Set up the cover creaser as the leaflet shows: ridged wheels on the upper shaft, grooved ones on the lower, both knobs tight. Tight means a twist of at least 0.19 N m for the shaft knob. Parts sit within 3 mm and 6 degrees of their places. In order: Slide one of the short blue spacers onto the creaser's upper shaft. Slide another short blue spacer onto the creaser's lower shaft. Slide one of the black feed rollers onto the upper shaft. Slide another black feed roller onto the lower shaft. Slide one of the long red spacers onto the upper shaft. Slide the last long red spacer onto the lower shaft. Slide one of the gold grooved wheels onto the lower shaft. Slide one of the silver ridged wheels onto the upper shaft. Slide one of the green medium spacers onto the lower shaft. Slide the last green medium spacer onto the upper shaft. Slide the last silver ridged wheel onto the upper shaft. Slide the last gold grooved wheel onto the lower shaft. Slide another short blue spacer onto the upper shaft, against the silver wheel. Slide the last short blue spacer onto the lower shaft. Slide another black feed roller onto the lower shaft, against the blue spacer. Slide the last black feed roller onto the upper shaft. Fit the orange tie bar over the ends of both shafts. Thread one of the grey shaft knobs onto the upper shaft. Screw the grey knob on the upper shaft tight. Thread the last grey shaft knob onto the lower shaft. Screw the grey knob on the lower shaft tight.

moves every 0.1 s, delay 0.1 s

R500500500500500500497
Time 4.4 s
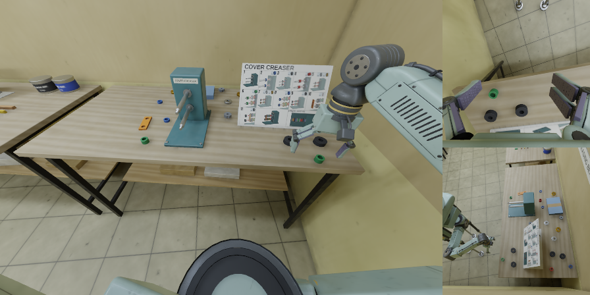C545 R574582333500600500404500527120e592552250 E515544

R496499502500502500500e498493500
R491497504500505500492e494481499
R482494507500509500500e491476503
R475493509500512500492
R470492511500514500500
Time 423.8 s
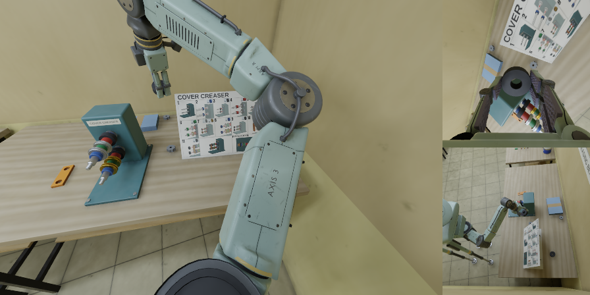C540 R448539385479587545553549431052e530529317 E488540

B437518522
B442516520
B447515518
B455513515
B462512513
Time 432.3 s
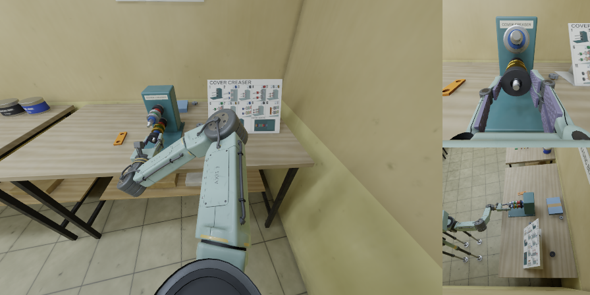C540 R424601390493500600600500507052e505556336 E488540

R500499506
R500499506
R500499506
R500500507
R500500507
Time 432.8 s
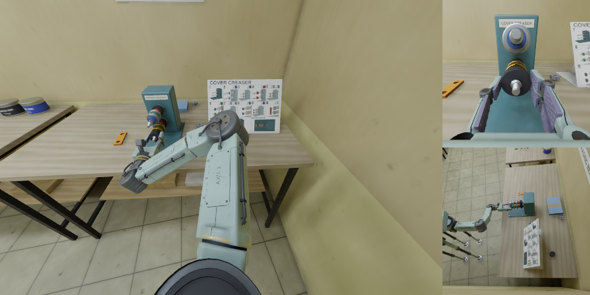C540 R423601393493500600600500507052e506556336 E488540

R500500506
R500500508
R500500500
hold
hold
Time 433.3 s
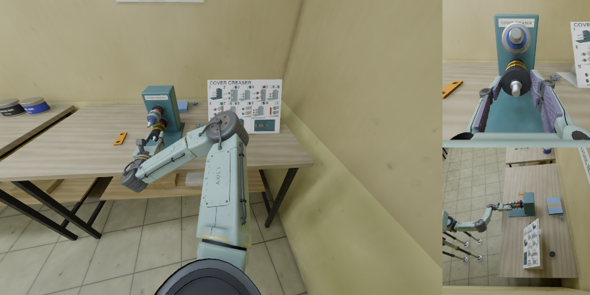C540 R423601393493500600600500507052e506556336 E488540

hold
hold
R500500501
R501500501500500500524
hold
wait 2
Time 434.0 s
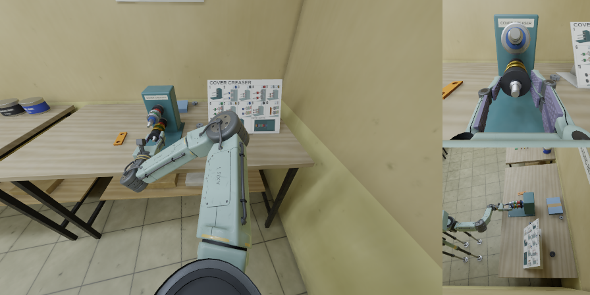C540 R424601393494500600600500506061e506556336 E488540

hold
hold
hold
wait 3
R499500499
hold
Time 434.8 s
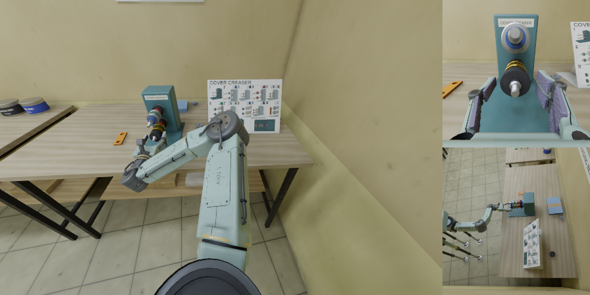C540 R424601393493500600600500507076e506556336 E488540

hold
hold
R501499490
R501499479
R501499465
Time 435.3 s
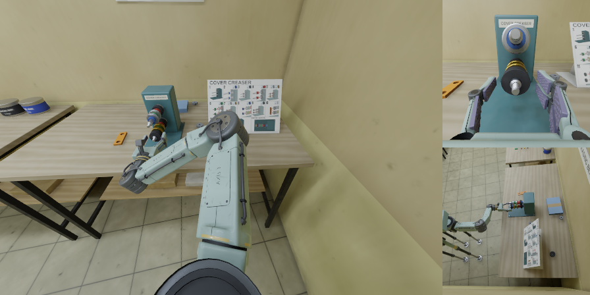C540 R424601389493500600600500507076e506556336 E488540

R501500460
R501501465
R501501477e492500501
R500501489
hold
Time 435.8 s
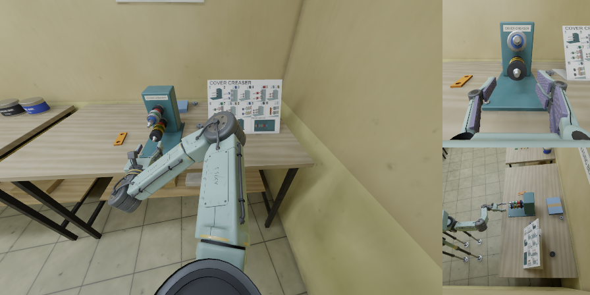C540 R424602375493500600600500507076e503557336 E488540

R500501500
hold
R501499500500501501500
R502493498498502503500
R503485497495502505500
